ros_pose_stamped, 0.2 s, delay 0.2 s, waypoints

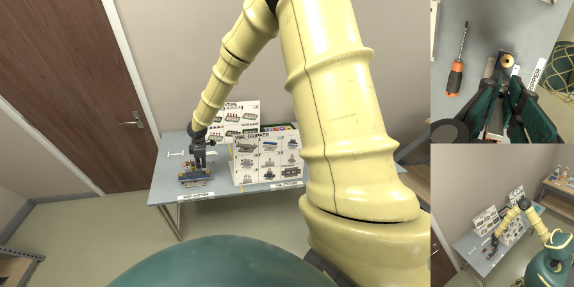R 621 -66 151, 1 0 -100, -99 12 -1, 14. Camera 131 -21 750, 71 -18 -68, -24 -97 0
pose: {position: {x: 0.6210, y: -0.0658, z: 0.1509}, orientation: {x: -0.665, y: 0.747, z: -0.003, w: 0.002}}
gripper: {position: 0.0136}

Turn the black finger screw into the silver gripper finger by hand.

pose: {position: {x: 0.6195, y: -0.0791, z: 0.1509}, orientation: {x: -0.666, y: 0.746, z: -0.004, w: 0.001}}
gripper: {position: 0.0137}
